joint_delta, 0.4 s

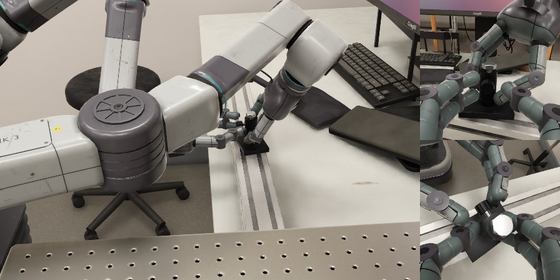R joints 118 -8 -80 45 119 -93 -19, 687 162 95, -42 40 -82, 32 91 28, 21, tips 0 -20 145, 12 20 147, -12 17 146. L joints 151 10 -138 130 -155 105 53, 651 156 109, 98 20 1, 20 -98 -1, 24, tips 0 21 146, 12 -20 147, -12 -20 147. Torso joints 45. Camera 588 -795 615, 1 87 -49, 100 -4 -4

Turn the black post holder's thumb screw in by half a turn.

R500500500500500500500483t500507498i500495498m500495499 L501501499499499497499499t500500500i500500500m500500500
